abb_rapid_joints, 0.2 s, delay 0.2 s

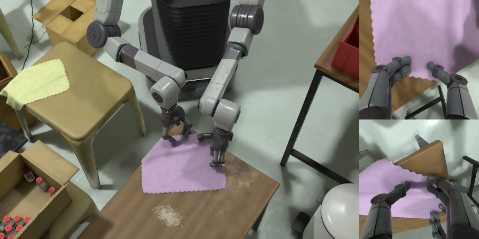R joints 56 25 -43 97 34 -84 -69, 719 -151 470, 22 17 -96, -38 92 8, 32, tips 0 -25 146, 12 24 147, -12 24 147. L joints 81 -17 -34 35 20 -74 30, 827 -40 472, 16 -17 -97, -99 3 -16, 31, tips 0 24 145, 12 -24 147, -12 -24 147. Torso joints 21. Camera 1572 -267 1925, -54 7 -84, 15 99 -1
T_ROB_R: MoveAbsJ [55.9,24.5,-43.1,96.6,34.5,-83.5,-69.3], vmax, fine, tool0;
T_ROB_R: g_MoveTo 31.8;
T_ROB_R: Set_thumb [0.0,-24.8,145.6];
T_ROB_R: Set_index [11.5,24.1,146.6];
T_ROB_R: Set_middle [-11.5,24.1,146.6];
T_ROB_L: MoveAbsJ [80.8,-17.0,-33.8,35.5,20.2,-74.3,30.1], vmax, fine, tool0;
T_ROB_L: g_MoveTo 31.3;
T_ROB_L: Set_thumb [0.0,24.5,145.5];
T_ROB_L: Set_index [11.5,-23.9,146.6];
T_ROB_L: Set_middle [-11.5,-23.9,146.6];
Set_torso [20.9];

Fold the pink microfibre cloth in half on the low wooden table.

T_ROB_R: MoveAbsJ [56.5,25.4,-43.3,96.5,37.0,-83.4,-73.5], vmax, fine, tool0;
T_ROB_R: g_MoveTo 33.8;
T_ROB_R: Set_thumb [0.0,-26.9,145.5];
T_ROB_R: Set_index [11.5,24.4,146.2];
T_ROB_R: Set_middle [-11.5,24.4,146.2];
T_ROB_L: MoveAbsJ [80.4,-16.6,-31.7,36.5,21.2,-77.6,32.5], vmax, fine, tool0;
T_ROB_L: g_MoveTo 35.4;
T_ROB_L: Set_thumb [0.0,28.0,146.4];
T_ROB_L: Set_index [11.5,-24.5,146.6];
T_ROB_L: Set_middle [-11.5,-24.5,146.6];
